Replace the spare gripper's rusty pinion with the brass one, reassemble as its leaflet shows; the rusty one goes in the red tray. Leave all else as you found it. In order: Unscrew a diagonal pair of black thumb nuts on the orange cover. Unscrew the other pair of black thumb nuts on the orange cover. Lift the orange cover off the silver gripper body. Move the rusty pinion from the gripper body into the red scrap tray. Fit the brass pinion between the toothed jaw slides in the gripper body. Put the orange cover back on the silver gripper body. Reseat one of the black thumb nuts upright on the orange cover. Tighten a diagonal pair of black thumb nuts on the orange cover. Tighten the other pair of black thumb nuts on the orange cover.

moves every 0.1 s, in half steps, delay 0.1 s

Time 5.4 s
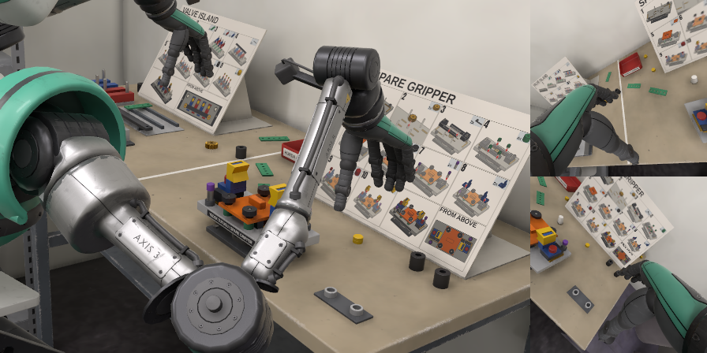C521 R540593486500600501561499579096t515488623i521606624m504606625r487607622l472604602e495601411 L468582590499600500439500421096t515512623i521394624m504394625r487393622l472396602e376564593

hold
B497497503
B491491509
L499498496 B483483518
B477476524
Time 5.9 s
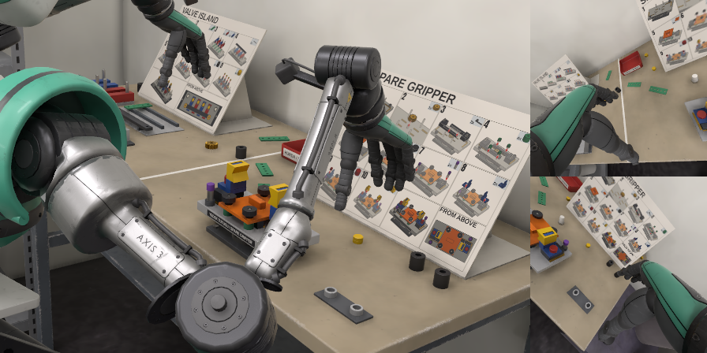C521 R541593486500600500559500581096t515488623i521606624m504606625r487607622l472604602e498601409 L465583588499600499441499419096t515512623i521394624m504394625r487393622l472396602e373564587

B474473527
B475474527
B479478523
B485485515
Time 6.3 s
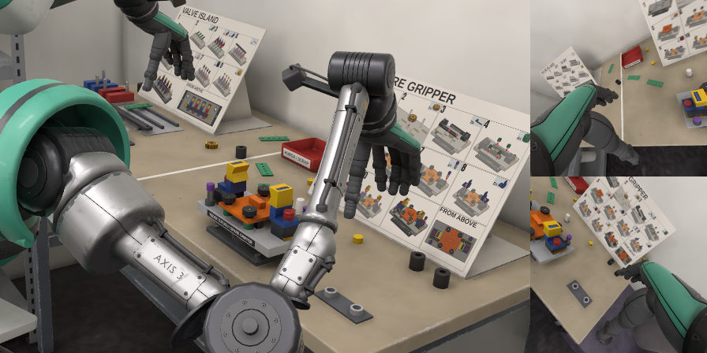C521 R542593481500600501553499585096t515488623i521606624m504606625r487607622l472604602e505601402 L460582576499600500447500415096t515512623i521394624m504394625r487393622l472396602e368564571

hold
hold
hold
hold
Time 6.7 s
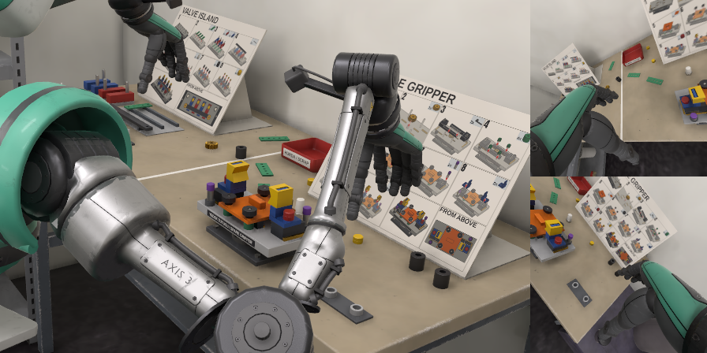C521 R542593481500600501552499586096t515488623i521606624m504606625r487607622l472604602e506601401 L458582576499600500448500415096t515512623i521394624m504394625r487393622l472396602e367564568

hold
hold
hold
hold
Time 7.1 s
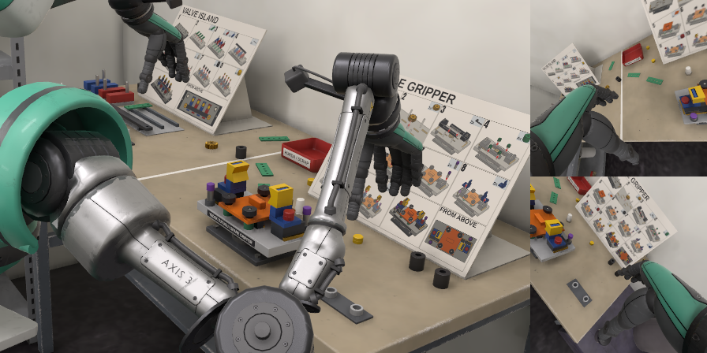C521 R543593480500600501552499586096t515488623i521606624m504606625r487607622l472604602e506601401 L459582575499600500448500415096t515512623i521394624m504394625r487393622l472396602e367564568

hold
hold
hold
Rr500498500
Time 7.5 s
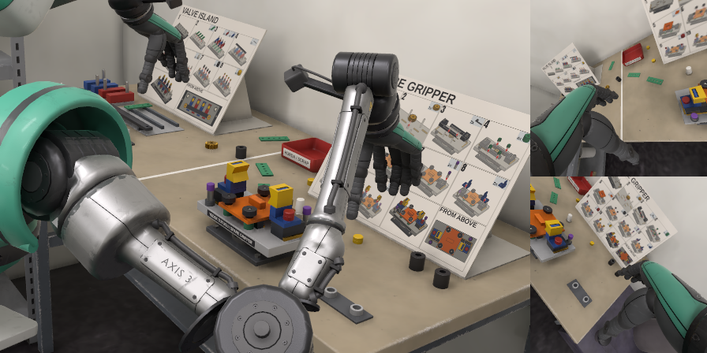C521 R542593481500600501552499586096t515488623i521606624m504606625r487607622l472604602e506601401 L459582575499600500448500415096t515512623i521394624m504394625r487393622l472396602e367564568

Ri501500500m501500500r500475500l501490505
Ri502500500m502500500r501445484l504460505
Ri502500500r502441458l507438483
Rr502463446l506449456
